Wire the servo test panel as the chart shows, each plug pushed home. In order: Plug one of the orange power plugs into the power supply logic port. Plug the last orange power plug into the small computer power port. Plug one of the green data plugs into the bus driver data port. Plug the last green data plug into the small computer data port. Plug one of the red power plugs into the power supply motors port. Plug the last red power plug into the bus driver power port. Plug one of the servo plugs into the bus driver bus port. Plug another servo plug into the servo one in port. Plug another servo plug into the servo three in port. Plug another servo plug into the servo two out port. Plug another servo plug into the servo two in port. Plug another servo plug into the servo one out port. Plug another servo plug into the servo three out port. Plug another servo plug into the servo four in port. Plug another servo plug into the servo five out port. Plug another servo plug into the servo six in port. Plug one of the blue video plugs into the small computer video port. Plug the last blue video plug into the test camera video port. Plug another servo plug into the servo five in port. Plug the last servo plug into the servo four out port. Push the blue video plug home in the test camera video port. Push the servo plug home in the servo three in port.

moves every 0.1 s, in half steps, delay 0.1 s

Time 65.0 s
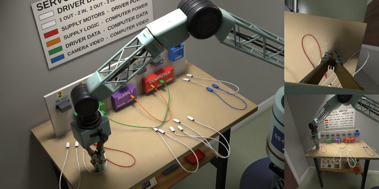C539 R434793506499600500419499441000e532654540

R549504429
R549504425
R546504424
R542504424
R531504421
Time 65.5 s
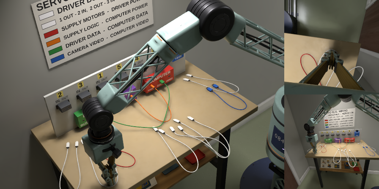C539 R446793487499600500419499441000e539650530

R520506417
R515506416
R515508416
R512512428
R512516444
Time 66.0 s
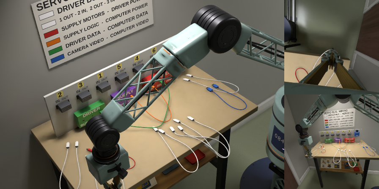C539 R452793465499600501419500441000e542654517

R508512455
R506510459
R502510474
R502504490
hold
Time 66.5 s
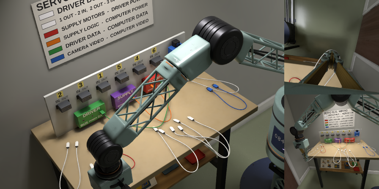C539 R454797455500600501419500441000e543659510

hold
hold
R502506478
R505510461
R504508469
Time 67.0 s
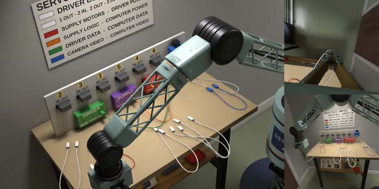C539 R454797452500600500419500441000e543660509

R502500490
hold
hold
hold
R497476504
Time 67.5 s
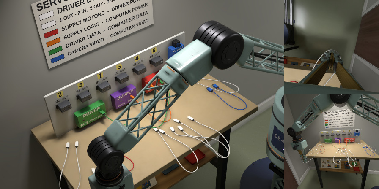C539 R454798449499600500419500441000e543661507

R497450506500500500540
R498426513500498500540
R496420518501494502540
R493410531503492501537
R488404542503492501500
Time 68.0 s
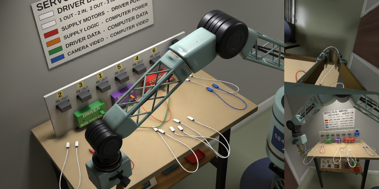C539 R454781453498600500421499439027e546654510

R480428569502488499500
R473458591504486498500
R466486603504488500500
R464500604503488501500
R462504605503488501500
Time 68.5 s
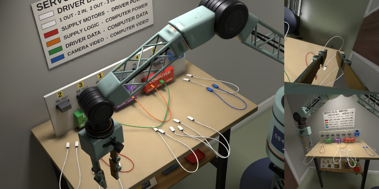C539 R447768474497600501428499431043e548645523

R462502605503490501500
R466500603504490503500
R467500605504490503500
R470500603505490502500
R472500607505490502500
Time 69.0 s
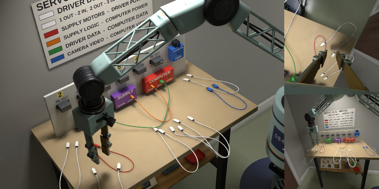C539 R438768500496600502435498424043e544641538

R471498608504490503500
R468498607504490503500
R473506595504492503500
R480520578504494503500
R487530552
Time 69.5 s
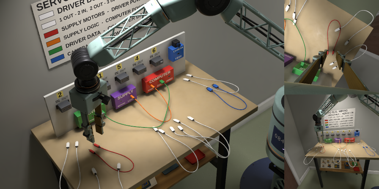C539 R430769531494600503443499418043e541640552

R492532527503498501500
R497520508
hold
hold
hold
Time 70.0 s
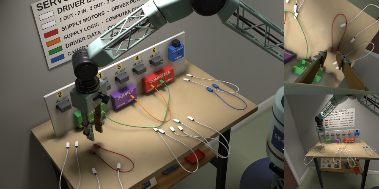C539 R429774536494600503444499417043e539642555

R500518500500502500477
R502538499
R504560498500502500500
R505566497
R502560499501502502500
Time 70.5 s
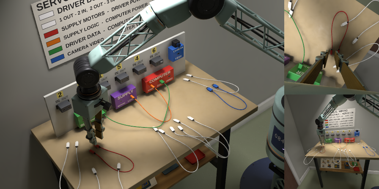C539 R429783536494600504443500418022e536644555

R501548502
R501530502
R500514500
R500508500500500500490
R500508500500500500490
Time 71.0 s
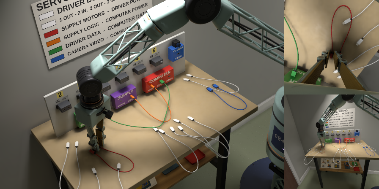C539 R429792536493600504442499418020e533648554

R500508500500500500490
R500506500500500500486
hold
hold
hold
R500506500
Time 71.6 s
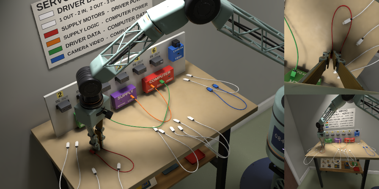C539 R429792536494600504442499418010e533648554

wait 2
R503480501
R505454502
R510422506500506500500
R512410514500512500500
R524414533501514497500
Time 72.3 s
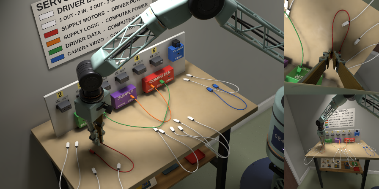C539 R430783536493600504441499419010e537643555

R537428553501514497500
R549458572501516497500
R557482583501518497500
R563500587501518497500
R566502587501516497500
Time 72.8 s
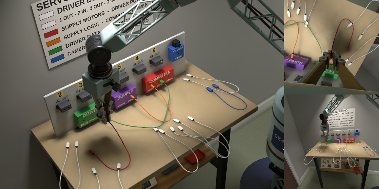C539 R441768551493600504430498429010e550629564

R566500583501516497500
R564502579503514496500
R558514571503512496500
R545528560503510496500
R518542547
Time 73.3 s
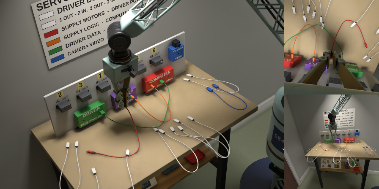C539 R457769571493600505421497438010e561619575

R494546537503502496500
R482540530
R483528524
R490514512
R497504504
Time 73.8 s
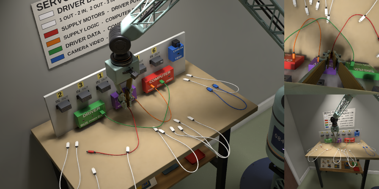C539 R459779583496600505419500442010e555623580

hold
hold
R494500510
R490500519
R490500519
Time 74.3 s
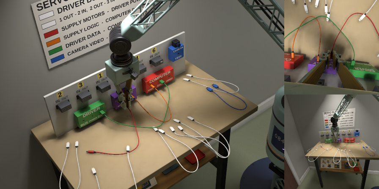C539 R458780584495600506419500441010e555624580

R492498515
R490500514
R489500517
R487500518
R489500517
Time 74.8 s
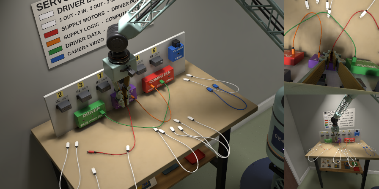C539 R456780588496600505419500441010e553625582

R489500517
R490500514
hold
hold
R497500506
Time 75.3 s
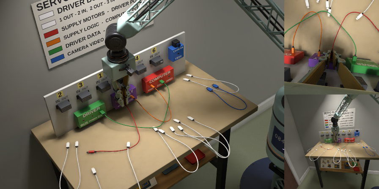C539 R455780589497600504419500441010e552626583

R498498501504500503514
R500498500504500503507
hold
hold
hold
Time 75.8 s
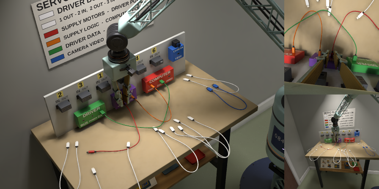C539 R455780589495600506419499442017e553625583

hold
hold
hold
R504480491500500500525
R511458478500498500500
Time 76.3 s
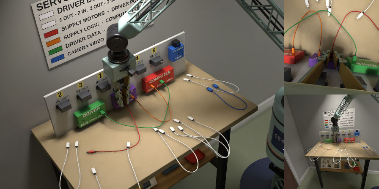C539 R455779589495600506419500441017e553625582

R516444462500486500500
R512450449500474500500
R496466445500468500500
R480484445499466498500
R463496438499464498500
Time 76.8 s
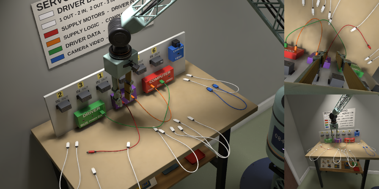C539 R457767577493600505432499427042e561619577

R455498427499462498500
R452498421499464498500
R449502423498464501500
R449504423498464501500
R450504425498464501500
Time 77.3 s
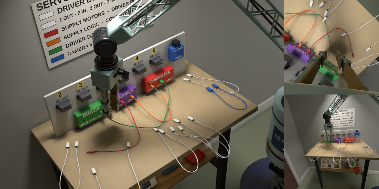C539 R444767557494600503462501408042e553626568

R450506425498464501500
R450506427497462504500
R451504433497462504500
R458500441497466504500
R462510450497474504500
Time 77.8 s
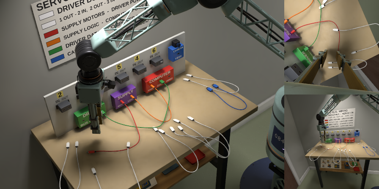C539 R430768538494600501496501400042e543637558

R473524458496482502500
R482534469
R490530480
R495518491
R499506498
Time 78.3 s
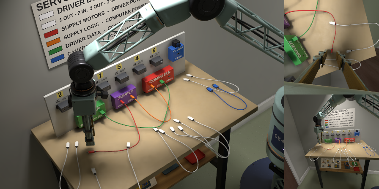C539 R424773529494600500507500400042e536645553

hold
hold
R498518501500500500477
R497536499
R499558498500502500500
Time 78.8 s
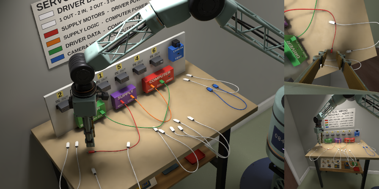C539 R424777529493600499507500400041e536645553

R502564499
R498560501499502503500
R496548502
R499530503
R500518500
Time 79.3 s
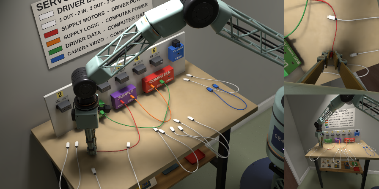C539 R424791529493600499505500400019e532651552

hold
hold
R500506500500500500491
R500506500500500500491
R500506500500500500491
R500506500500500500486
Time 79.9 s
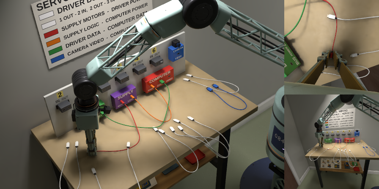C539 R424792529492600499505499400014e531651552

hold
hold
hold
hold
R504480503
R505456506500502500500
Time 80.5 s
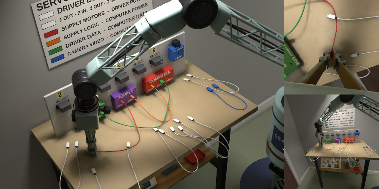C539 R424792529493600499505499400010e531651552

R505442506500516500500
R503448505500530500500
R504448507501536497500
R505440513501536497500
R504448521502538499500
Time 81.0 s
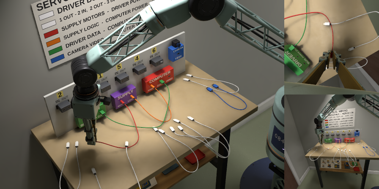C539 R425777531492600501483499401010e536645553

R503458528500538500500
R505470536500538500500
R506480542501538497500
R509490547501538497500
R510496554502538499500
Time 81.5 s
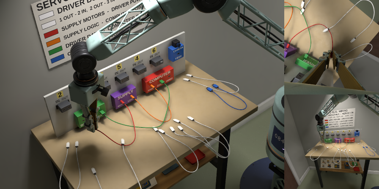C539 R427768540493600503449499414010e540640557

R510498558500538500500
R508500559500538500500
R509514552502534499500
R506530542502528499500
R498542535502518499500
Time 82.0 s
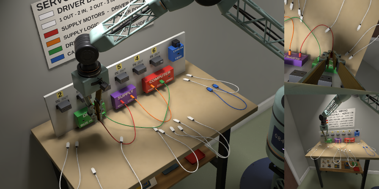C539 R430769554494600505424499435010e541637565

R490548532502508499500
R485542528
R487528523
R491514514
hold
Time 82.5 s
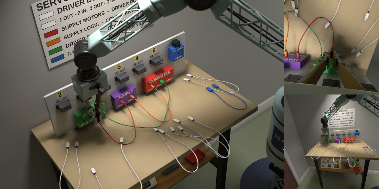C539 R427780562496600506419500441010e535643568

hold
hold
hold
hold
hold
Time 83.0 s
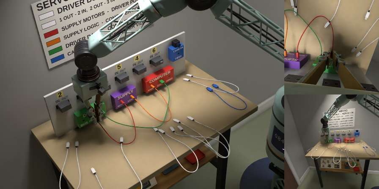C539 R427780562495600506419500441010e535643568

R496500509
R492500515
R490498516
R491498514
R491498514
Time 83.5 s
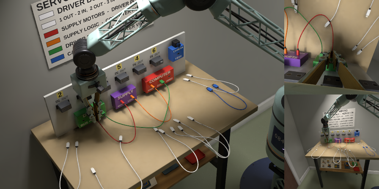C539 R426780565496600506419500441010e534644570

R490500516
R489500517
R489500517
R491500514
R491500514
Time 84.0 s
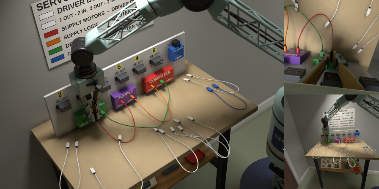C539 R424780567497600505419500441010e533645571

hold
hold
R495500507
R498500501504500503514
R498500501504500503507
hold
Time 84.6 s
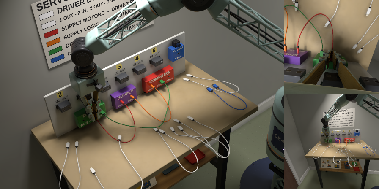C539 R424780567496600505419500441010e533645571

hold
hold
R499500503
hold
hold
R503480494
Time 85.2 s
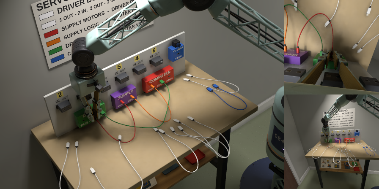C539 R424780567495600506419500441017e534645571

R510460484500500500526
R520444460
R522446439500502500500
R516464415
R507484401502502499500
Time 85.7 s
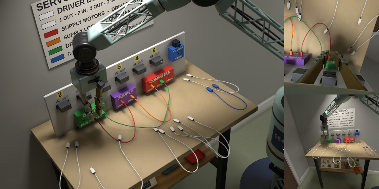C539 R428768557494600506418499442034e539639567

R500500396
R500500396
R496502398497502499500
R494508397
R493508395
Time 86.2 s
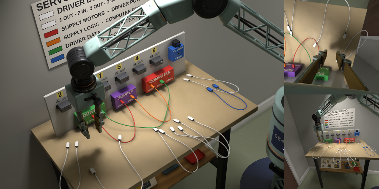C539 R428767529495600507417500444043e539642552

R495504395
R497510404498502501500
R498524418
R501532445
R502532474
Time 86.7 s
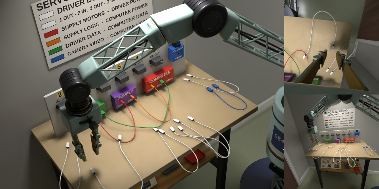C539 R427771503496600507417500444043e536651537

R502518495
R500506500
hold
hold
R502518499500502500478
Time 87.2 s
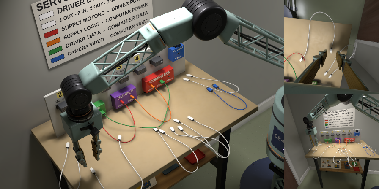C539 R427774502495600506417499444043e535653535

R503536501500504500500
R502556499500506500500
R500562500500508500500
R499556498
R499544498
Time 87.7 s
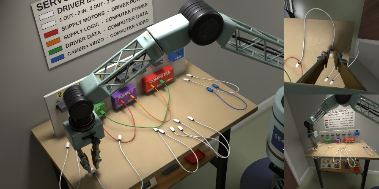C539 R427787501496600507414500449021e532657534

R502526499
R500518500
R501506502
hold
hold
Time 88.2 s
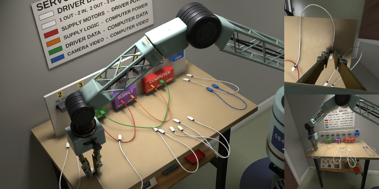C539 R428792501496600506414500449021e531659534

R500502500500500500490
R500502500500500500490
R500502500500500500490
hold
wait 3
R500502500500500500485
